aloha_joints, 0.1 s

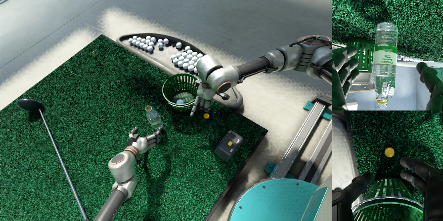R joints 58 52 -68 118 73 -97 -32, 521 -294 208, -4 0 -100, -6 100 0, 47, tips 0 -35 145, 23 29 147, 0 30 146, -23 99 132. L joints 81 27 -122 86 10 0 -18, 669 -6 186, 36 -72 -59, 90 44 0, 100, tips 0 59 145, 23 -58 147, 0 -58 147, -23 -58 147. Torso joints 28. Base. Camera 338 59 873, 42 -26 -87, -75 -64 -17
[1.406, 0.478, -2.123, 1.502, 0.175, -0.001, -0.310, 0.79, 0.000, 0.059, 0.145, 0.023, -0.058, 0.147, 0.000, -0.058, 0.147, -0.023, -0.058, 0.147, 1.009, 0.910, -1.181, 2.063, 1.276, -1.687, -0.553, 0.38, 0.000, -0.035, 0.145, 0.023, 0.029, 0.147, 0.000, 0.030, 0.146, -0.023, 0.099, 0.132, 0.028, 0.000, 0.000, 0.000]

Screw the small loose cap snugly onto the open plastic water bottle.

[1.398, 0.450, -2.132, 1.411, 0.177, 0.146, -0.351, 0.79, 0.000, 0.059, 0.145, 0.023, -0.058, 0.147, 0.000, -0.058, 0.147, -0.023, -0.058, 0.147, 0.972, 0.919, -1.223, 2.064, 1.210, -1.625, -0.764, 0.37, 0.000, -0.033, 0.145, 0.023, 0.031, 0.147, 0.000, 0.031, 0.147, -0.023, 0.104, 0.128, 0.028, 0.000, 0.000, 0.000]
